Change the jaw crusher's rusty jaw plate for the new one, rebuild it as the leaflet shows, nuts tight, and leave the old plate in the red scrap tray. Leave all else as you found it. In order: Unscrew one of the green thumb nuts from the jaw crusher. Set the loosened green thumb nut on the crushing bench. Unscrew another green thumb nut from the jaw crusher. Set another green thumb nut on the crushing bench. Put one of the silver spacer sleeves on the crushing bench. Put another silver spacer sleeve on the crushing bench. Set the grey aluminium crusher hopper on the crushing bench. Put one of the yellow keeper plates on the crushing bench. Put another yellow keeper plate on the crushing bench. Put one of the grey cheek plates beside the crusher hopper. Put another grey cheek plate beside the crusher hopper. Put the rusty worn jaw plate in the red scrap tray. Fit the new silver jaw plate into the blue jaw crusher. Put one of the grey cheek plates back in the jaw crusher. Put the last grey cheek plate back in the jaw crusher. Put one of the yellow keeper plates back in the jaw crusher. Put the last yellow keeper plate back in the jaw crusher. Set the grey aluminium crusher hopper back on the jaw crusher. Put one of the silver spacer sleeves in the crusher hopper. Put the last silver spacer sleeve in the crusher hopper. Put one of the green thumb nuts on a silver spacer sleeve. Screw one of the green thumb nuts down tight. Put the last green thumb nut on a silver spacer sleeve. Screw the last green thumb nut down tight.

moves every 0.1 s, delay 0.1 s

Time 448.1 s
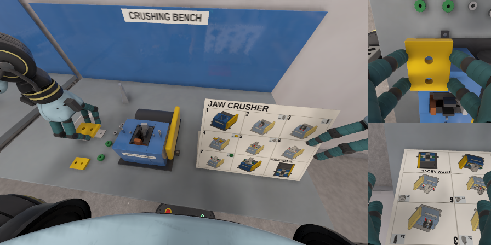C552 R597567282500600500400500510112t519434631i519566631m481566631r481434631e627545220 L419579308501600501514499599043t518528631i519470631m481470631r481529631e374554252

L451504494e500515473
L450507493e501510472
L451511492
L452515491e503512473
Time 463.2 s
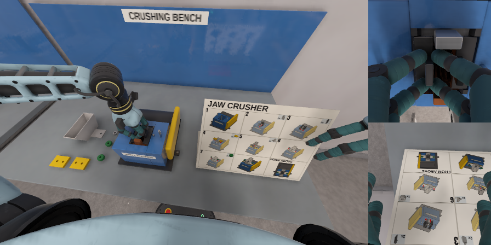C552 R597567282500600500400500510112t519434631i519566631m481566631r481434631e626545220 L456596315500600500599500486006t519510630i519489631m481492631r481508631e389526281

hold
Lt500499500
L500500501i500501500
hold
L500500502m500500499
hold
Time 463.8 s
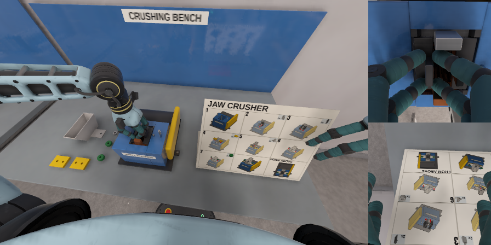C552 R597567282500600500400500510112t519434631i519566631m481566631r481434631e626545220 L456596315500600500599500486006t519510630i519488631m481491631r481510631e389526281

hold
hold
Lm500502499r500499499
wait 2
Lt499497501i500505500m500498501r500501501
hold
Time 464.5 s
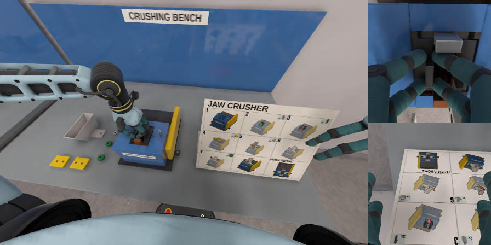C552 R597567282500600500400500510112t519434631i519566631m481566631r481434631e626545220 L456596316500600500599500486004t519509631i519489631m481490630r481510630e389526282

Lt499496501r500501501
Lt500499500i500501500m500501500r500499500
Lt500492496i500512494m500513495r500486494
Lt500484490i500524485m500525486r500474485
Lt500479486i500531478m500532479r500468478
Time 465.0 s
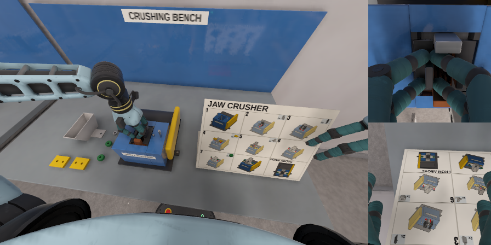C552 R597567282500600500400500510112t519434631i519566631m481566631r481434631e626545219 L456596316500600500599500486000t519506631i519494630m481490631r481509631e389525281

Lt500486492i500523486m500524486r500476486
Lt500486492
Lt500487493i500521487m500521488r500482489
hold
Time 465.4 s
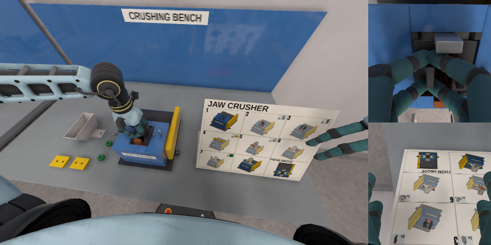C552 R597567282500600500400500510112t519434631i519566631m481566631r481434631e627545219 L456597316501600500599499486000t519504629i519495630m481492630r481504629e389526281

Lt500486492i500523486m500523487r500481488
Lt500484491i500526484m500526485r500478486
Lt500482489i500528481m500528482r500475483
Lt499481488i500530479m500530480r500474482
hold
Lt499483490i500527482m500527483r500477484
Lt500481489i500529480m500529481r500474482
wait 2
Lt500483490i500527482m500527483r500477484
Lt500493496i500514492m500515492r500488494
Lt500505501i500498500m500500499r500503501
Lt499509501i500492501m500495501r500509502
Lt499507501m500495501r500509502
Lt500505501i500493501m500495501r500510502
Li500497501m500498501r500507502
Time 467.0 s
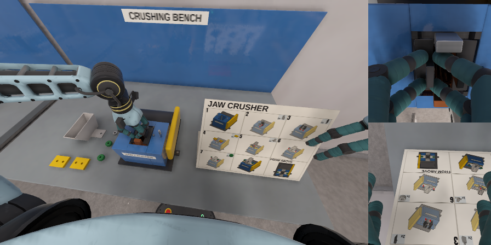C552 R597567282500600500400500510112t519434631i519566631m481566631r481434631e626545220 L456596316501600500599499486008t518512630i519488631m481488631r481511630e389526282

L499501499r500503501
L499500498r500500501
Lr500499500
hold
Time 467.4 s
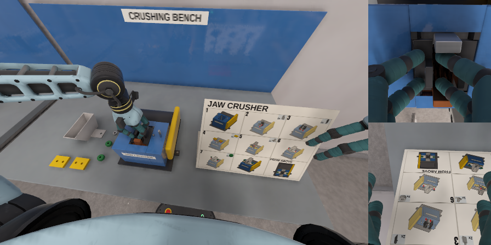C552 R597567282500600500400500510112t519434631i519566631m481566631r481434631e626545219 L456596316500600500599500486011t519514631i519487631m481487631r481514631e389525281

L499501498
hold
Lr500499500
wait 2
Lt500495500i500505500m500505500r500495500
Lr500494500
Lt500495500i500505500m500505500
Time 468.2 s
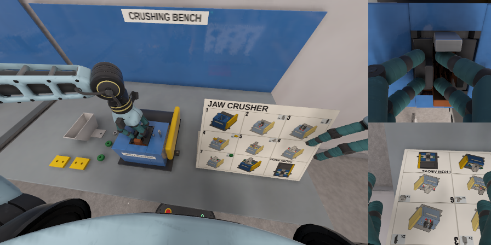C552 R597567282500600500400500510112t519434631i519566631m481566631r481434631e626545219 L456596316500600500599500486007t519511631i519488631m481489631r481511631e389526281

Lt500495500i500505500m500505500r500494500
Lt500496498i500506497m500506497r500493497
Lt500488494i500519490m500518490r500481489
Lt500481489i500530481m500529481r500471480
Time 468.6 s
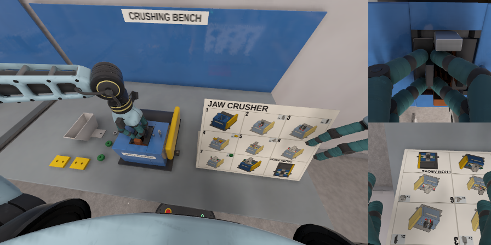C552 R597567282500600500400500510112t519434631i519566631m481566631r481434631e626545220 L456596316500600500599500486000t519507630i519492631m481492631r481507631e389526281

Lt499480488i500532478m500531479r500469478
Li500530479
Li500529480
hold
hold
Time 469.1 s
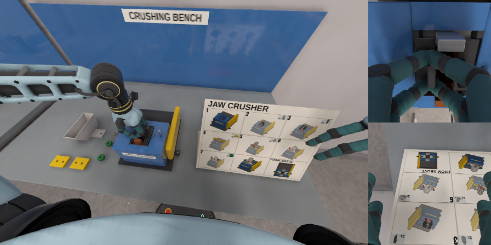C552 R597567282500600500400500510112t519434631i519566631m481566631r481434631e627545219 L456597315500600500599500486000t520502628i519494630m481495629r481505630e389526281

L501497500
L501495500
L501494500
L501493500
L501492500
L501492500
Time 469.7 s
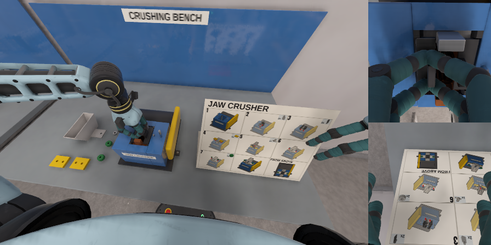C552 R597567282500600500400500510112t519434631i519566631m481566631r481434631e627545219 L456596315500600500599500486000t520502628i519494630m481495629r481505630e389525281

L501492500
L502492500
hold
hold
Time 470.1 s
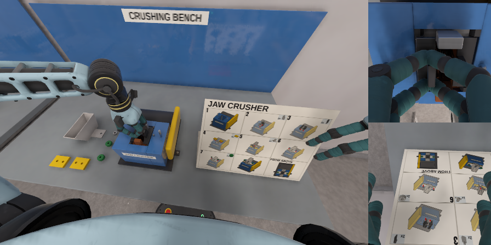C552 R597567282500600500400500510112t519434631i519566631m481566631r481434631e627545219 L456594316500600500599500486000t520502628i519494630m481495629r481505630e389525281

hold
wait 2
L501492499
L501488499
L501486499
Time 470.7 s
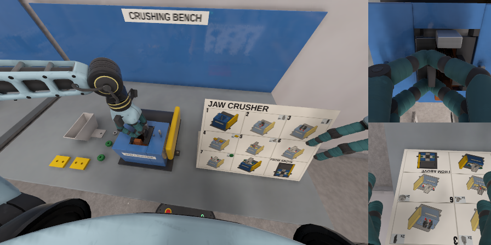C552 R597567282500600500400500510112t519434631i519566631m481566631r481434631e627545219 L456593315500600500599500486000t520502627i519494630m481495629r481505630e389524280

L501486499
L501487499
L502487499
L502487499
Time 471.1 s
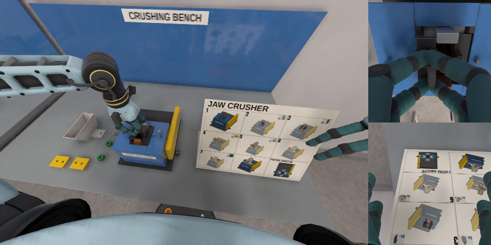C552 R597567282500600500400500510112t519434631i519566631m481566631r481434631e627545219 L456590315500600500599500486000t520502627i519494630m481495629r481505630e389523279

L502486499
L501485499
L501485499
L501485498
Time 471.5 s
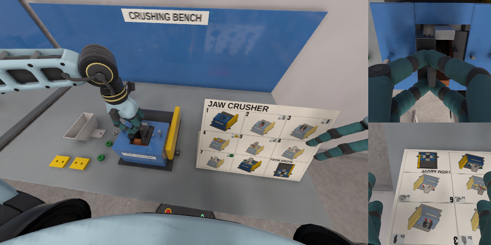C552 R597567282500600500400500510112t519434631i519566631m481566631r481434631e627545219 L456586315500600500599500486000t520502627i519494630m481495629r481505630e389522279

L501484498
L500484499
L500485499
L500486499
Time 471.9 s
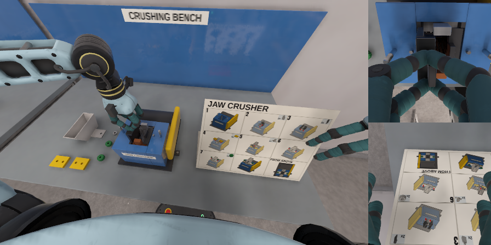C552 R597567282500600500400500510112t519434631i519566631m481566631r481434631e627545219 L456581315500600500599500486000t520502627i519494630m481495629r481505630e389521278

L500486499
L500486499
L500487500
L500490500
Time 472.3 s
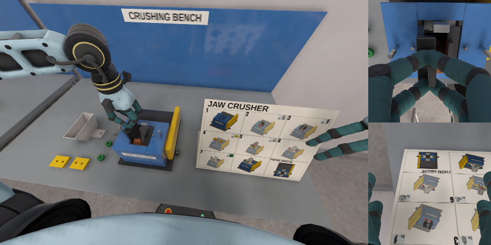C552 R597567282500600500400500510112t519434631i519566631m481566631r481434631e626545219 L456578315500600500599500486000t520502627i519494630m481495629r481505630e390520277

hold
hold
hold
hold
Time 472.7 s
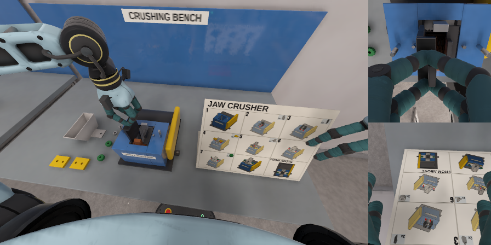C552 R597567282500600500400500510112t519434631i519566631m481566631r481434631e626545219 L456576316500600500599500486000t520502628i519494630m481495629r481505630e390519277

L500495499
L499492499
L499489499
L500488498
L501488498e500500501
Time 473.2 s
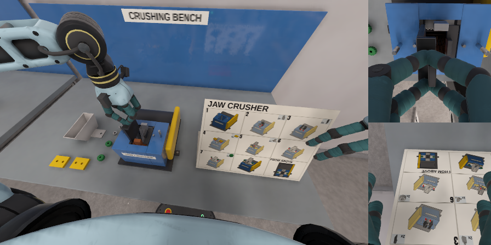C552 R597567282500600500400500510112t519434631i519566631m481566631r481434631e626545219 L456574315500600500599500486000t520502627i519494630m481495629r481505630e390519277

L501488498
L500489498
L499489498
hold
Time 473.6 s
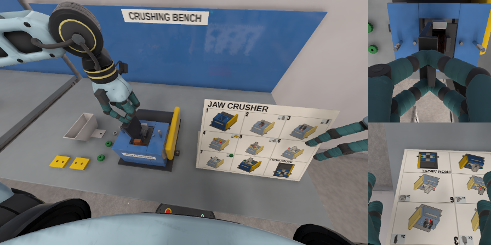C552 R597567282500600500400500510112t519434631i519566631m481566631r481434631e626545219 L456571315501600500599499486000t520502627i519495630m481495629r481505630e390519277

hold
hold
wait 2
L500495499
L499492498
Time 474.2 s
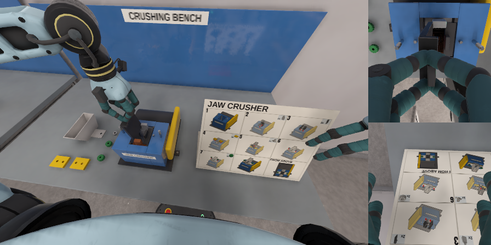C552 R597567282500600500400500510112t519434631i519566631m481566631r481434631e626545219 L456570315500600500599499486000t520502627i519495630m481495629r481505630e390519276

L499488498
L498486498
L497484499
L496483499
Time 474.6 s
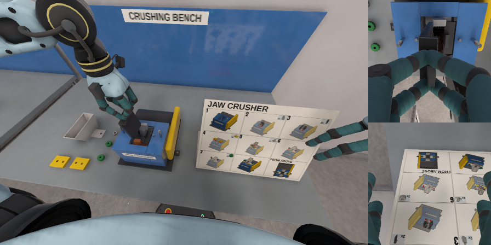C552 R597567282500600500400500510112t519434631i519566631m481566631r481434631e626545219 L455566315501600500599499486000t520502627i519495630m481495629r481505630e390518276

L495483499
L494483500
L493485500
L494487500
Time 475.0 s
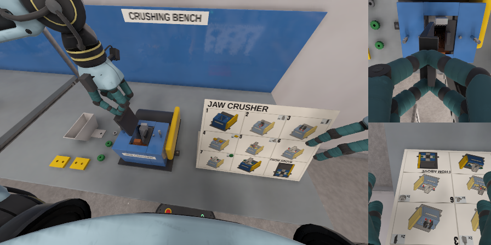C552 R597567282500600500400500510112t519434631i519566631m481566631r481434631e626545219 L453561315501600500599499486000t520502627i519495629m481495629r481505630e389517274

L496490500
L498492500
hold
hold
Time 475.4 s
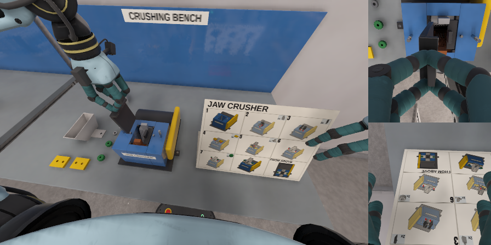C552 R597567282500600500400500510112t519434631i519566631m481566631r481434631e626545219 L452559316501600500599499486000t520502627i519495629m481495629r481505630e389516274

hold
hold
L495498500
L490497501
L482496502
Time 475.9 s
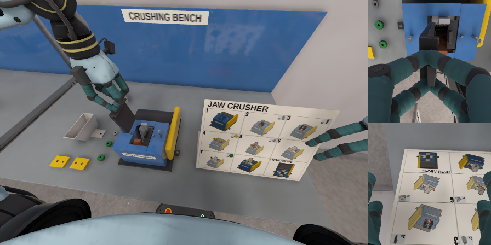C552 R597567282500600500400500510112t519434631i519566631m481566631r481434631e626545219 L451559316501600500599499486000t520502627i519495629m481495629r481505630e389517274

L476496503
L471496504
L469497505
L468497505
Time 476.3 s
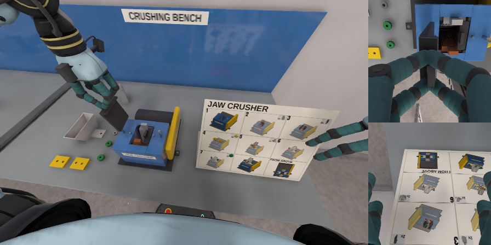C552 R597567282500600500400500510112t519434631i519566631m481566631r481434631e626545219 L443558318501600500599499486000t520502627i519495629m481495629r481505630e385521270

L467497505
L466497505e490517492
L465497505
L466499507
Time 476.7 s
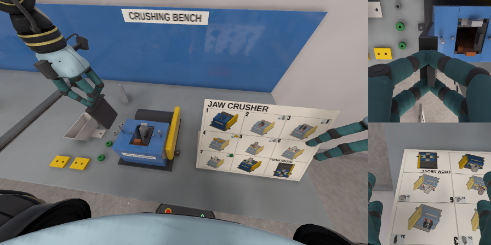C552 R597567282500600500400500510112t519434631i519566631m481566631r481434631e627545219 L431557320501600500599499486000t520502627i519495629m481495629r481505630e381526267

L466500509
L467502509
L467503509
L467504509
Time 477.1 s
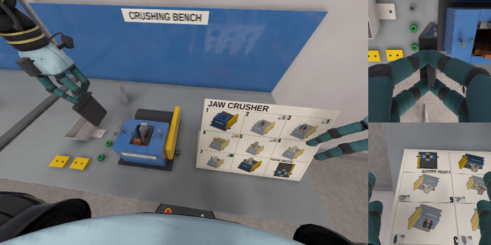C552 R597567282500600500400500510112t519434631i519566631m481566631r481434631e627545219 L420558324501600500599499486000t520502627i519495629m481495629r481505630e379531265

L468505509
L469505509
L469504509
L469504511
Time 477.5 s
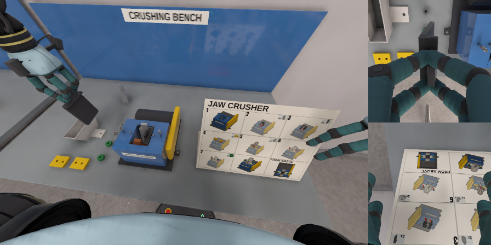C552 R597567282500600500400500510112t519434631i519566631m481566631r481434631e627545219 L410561327501600500599499486000t520502627i519495629m481495629r481505630e378534263

L468504512
L468504512
L468504511
L468504511
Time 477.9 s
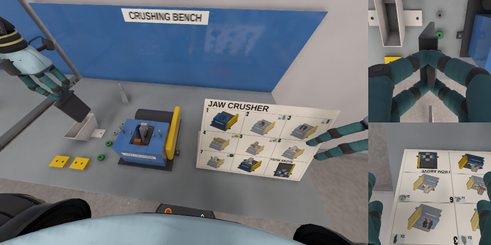C552 R597567282500600500400500510112t519434631i519566631m481566631r481434631e627545219 L399563332501600499599499486000t520502627i519495629m481495629r481505630e378535263

L468504511
L469505511
L469506511
L471509510
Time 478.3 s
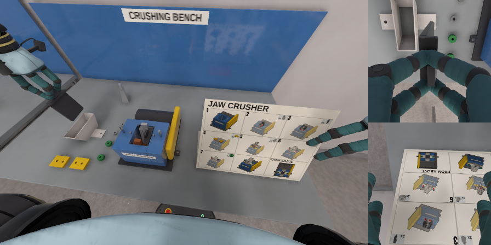C552 R597567282500600500400500510112t519434631i519566631m481566631r481434631e627545219 L388565336501600499599499486000t520502627i519495629m481495629r481505630e378535264

L473512508
L478519506
L485524504
L492528502
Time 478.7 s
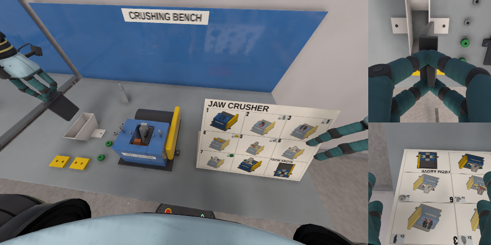C552 R597567282500600500400500510112t519434631i519566631m481566631r481434631e627545219 L380572338501600500599499486000t520502627i519495629m481495629r481505630e378536264

L497529500
L500527500
L501524499
L501518499
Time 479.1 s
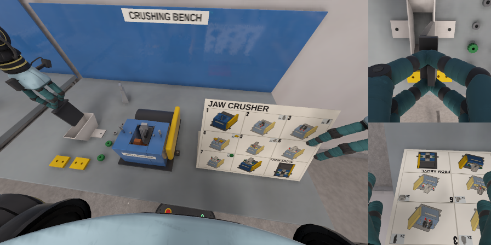C552 R597567282500600500400500510112t519434631i519566631m481566631r481434631e627545219 L379582339501600500599499486000t520502627i519495629m481495629r481505630e377539263

L501512498
L501506498
hold
hold
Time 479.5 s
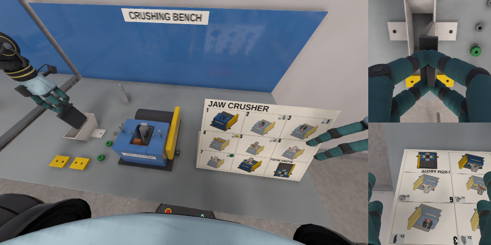C552 R597567282500600500400500510112t519434631i519566631m481566631r481434631e627545219 L379586339501600500599499486000t520502627i519495629m481495629r481505630e377540263

hold
hold
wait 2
L502496498
hold
